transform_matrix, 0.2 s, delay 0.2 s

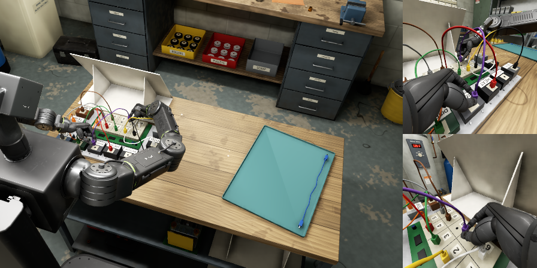R 609 -14 72, -32 59 -75, 88 47 0, 1, tips 15 30 105, 14 48 105, 5 38 53, -9 36 47, -18 35 43. L 431 74 75, -23 -63 -74, -94 34 1, 0, tips 12 -31 104, 14 -49 106, 6 -38 52, -9 -36 47, -18 -35 43. Base. Camera -373 -599 1214, 65 17 -74, 30 -95 5
right matrix: -0.352 0.880 -0.318 0.609 0.657 0.475 0.586 -0.014 0.667 -0.003 -0.745 0.072; gripper: 0.001; thumb: 0.015 0.030 0.105; index: 0.014 0.048 0.105; middle: 0.005 0.038 0.053; ring: -0.009 0.036 0.047; little: -0.018 0.035 0.043
left matrix: -0.247 -0.940 -0.233 0.431 -0.694 0.340 -0.634 0.074 0.676 0.005 -0.737 0.075; gripper: 0.000; thumb: 0.012 -0.031 0.104; index: 0.014 -0.049 0.106; middle: 0.006 -0.038 0.052; ring: -0.009 -0.036 0.047; little: -0.018 -0.035 0.043
base: 0.000 0.000 0.000

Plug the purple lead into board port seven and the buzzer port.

right matrix: -0.352 0.880 -0.319 0.609 0.657 0.475 0.586 -0.014 0.667 -0.003 -0.745 0.072; gripper: 0.000; thumb: 0.017 0.056 0.092; index: 0.018 0.024 0.092; middle: 0.005 0.037 0.053
left matrix: -0.206 -0.939 -0.275 0.433 -0.657 0.341 -0.672 0.075 0.725 0.042 -0.687 0.067; thumb: 0.016 -0.056 0.092; index: 0.018 -0.023 0.093
